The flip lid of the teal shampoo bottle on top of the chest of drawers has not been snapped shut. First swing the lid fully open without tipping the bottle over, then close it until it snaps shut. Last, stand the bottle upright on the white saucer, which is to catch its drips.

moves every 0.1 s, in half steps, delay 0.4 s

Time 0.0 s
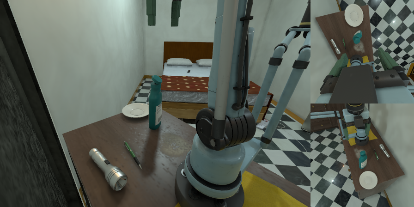C527 R506496387500600501577500564094

hold
R499512496500510500500
R496532491500528500500
R495558485500550500500
R496578481500568500500
R497590477500578500500
R497596477500582500500
R497590479500578500500
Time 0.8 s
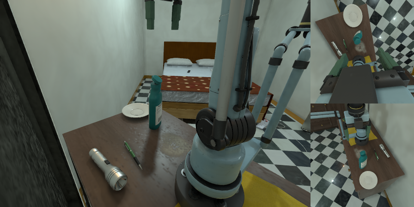C527 R505502385500600501587500550094

R496584481500574500500
R497568485498562500500
R498550489498546501500
R499532494500528502500
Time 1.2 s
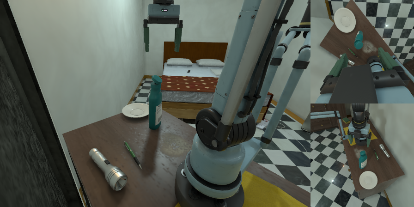C527 R505520381501600501600499498094

R500516498500516500500
R500506500
R500502500500502500500
hold
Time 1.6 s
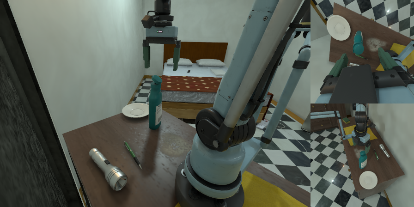C527 R504531378500600500594500465094

hold
R500502500
R499514498
R499528496
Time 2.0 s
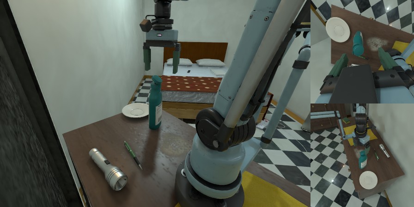C527 R505532378500600500592500462094

R501540494
R505542497
R511532496
R514516495
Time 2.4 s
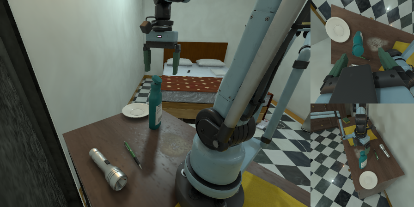C527 R504535378500600500592500462094

R516498491
R518484492
R523476491
R527476490
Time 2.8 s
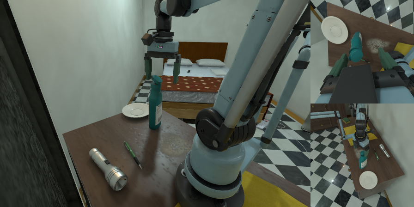C527 R506541377500600500593500462094

R532478487
R536484486
R534492485
R532500487
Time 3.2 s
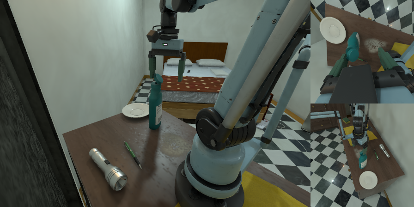C527 R511538375500600500592500462094

R527510488
R525516489
R520518492
R516516493
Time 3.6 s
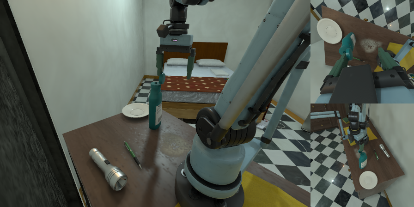C527 R517536372500600500593500462094

R511514496
R507510497
hold
hold
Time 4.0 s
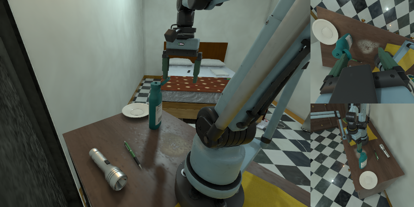C527 R521539370500600500593500462094

R500502500
hold
hold
R486500505503498505500
R471500512504498511500
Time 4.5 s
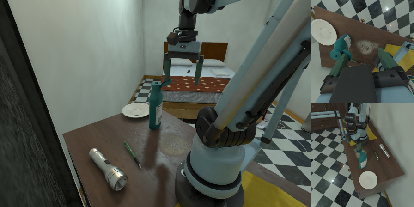C527 R522540370500600500592500462094

R448504519507500516500
R432512525508500520500
R428514528509500523500
R436510526508500520500
R450502521
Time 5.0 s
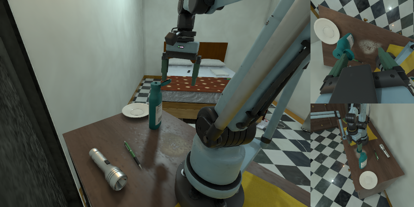C527 R517540372494600503593507463094

R465492517503500505500
R476480513
R484470509
R482464508498500500500
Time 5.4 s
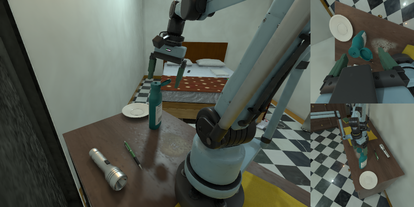C527 R505542377482598507591519463094

R477466509499500496500
R473476510498500491500
R469488511496500489500
R466500513493500486500
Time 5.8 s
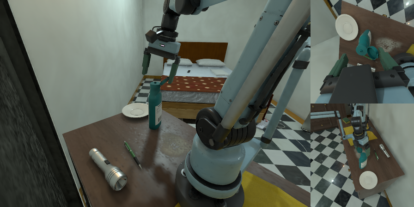C527 R500537379482598508591520463094

R466510515491500484500
R466520513493500484500
R471524512495500486500
R477526509496500489500
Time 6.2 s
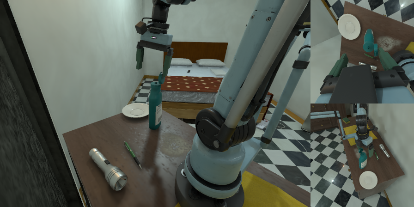C527 R494534382489599505592512463094

R484526507497500493500
R489524504
R493520503
R498512501
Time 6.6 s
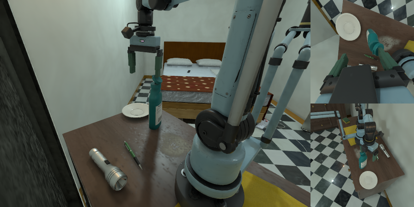C527 R488538384499600501593501462094

R500506500500500500500
hold
hold
R500494500501494502500
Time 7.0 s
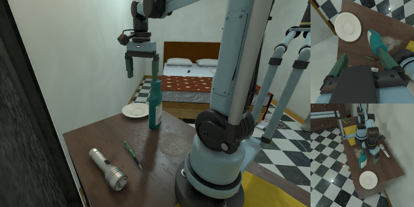C527 R487542385501600500593499463094

R505484497501484502500
R521482490500460502500
R538488486500434502464
R552500481500408500500
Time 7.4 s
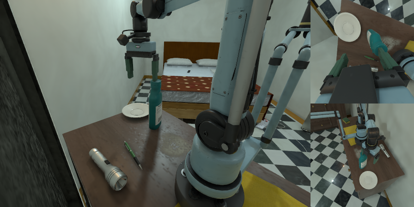C527 R487541384501600500593499464094

R552512481500394500500
R543526483500386500500
R531534489500386500500
R518536494500392498500
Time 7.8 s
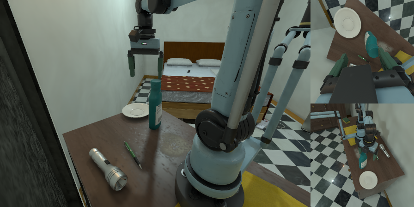C527 R493539382500600501600500503094

R508534500500404498500
R502528500500430498500
R500520500500452500500
R498510500500476500500
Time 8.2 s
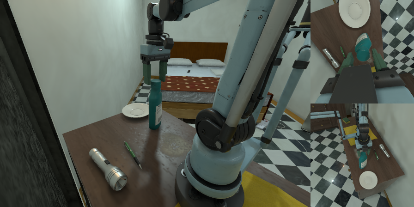C527 R500545380499600501569500572058

R500504500500490500500
R500500500
hold
hold
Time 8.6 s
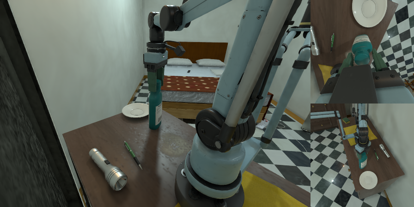C527 R500549380500600501538499592058

R500500500500500500460
R500500500500500500460
R500500500500500500460
R500500500500500500460
R500500500500500500460
R500500500500500500490
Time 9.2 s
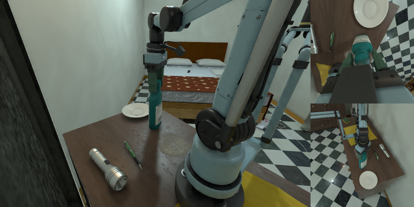C527 R500549380500600501537499593058

R500492500500500500490
R500476502500500500490
R491452512
R475430527
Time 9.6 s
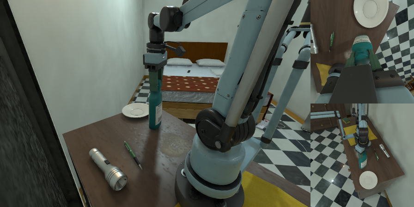C527 R500549380500600501537499593040

R456426549
R439440570
R428470582
R425500583
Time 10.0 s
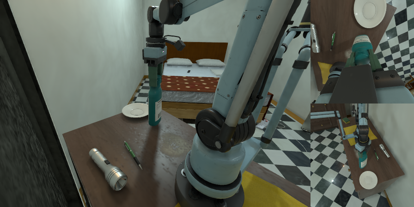C527 R498541382500600501537499593040

R434524573
R450538558
R469538538
R483530521
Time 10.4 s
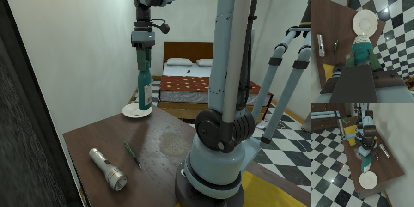C527 R485534397500600500537500593040

R492520506
R498508501
hold
hold
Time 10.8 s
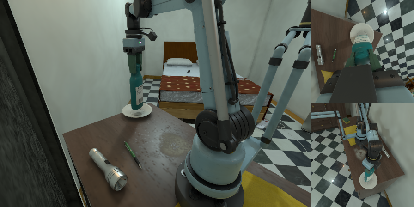C527 R477541406500600501537499593040

hold
R502508500
R504520501
R504524501
R502522500
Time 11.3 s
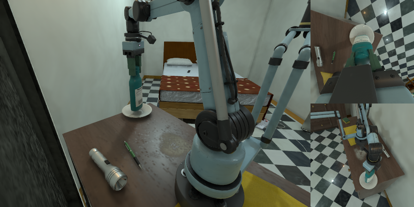C527 R477542406500600501537499593040

R500516502
R500514502498500500516
hold
hold
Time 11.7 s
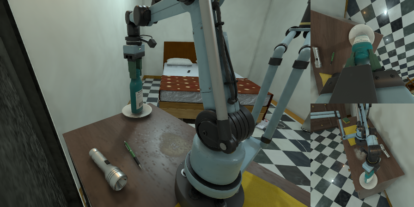C527 R478547406500600501537499593040

hold
hold
hold
hold
